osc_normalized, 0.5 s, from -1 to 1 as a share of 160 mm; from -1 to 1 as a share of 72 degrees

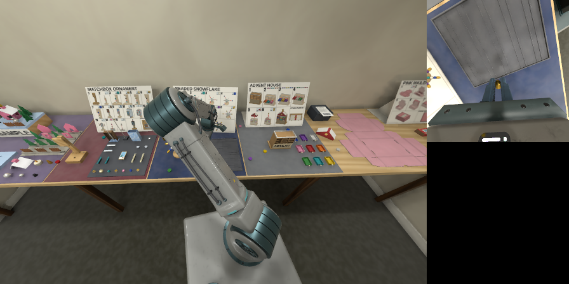R 552 48 80, 1 0 -100, -88 48 0, 12. Base. Camera 0 134 712, 65 -14 -75, -21 -98 0

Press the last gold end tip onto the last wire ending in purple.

[-0.334, 0.720, 0.118, 0.001, 0.000, -0.386, 0.84, 0.000, 0.000, 0.000]
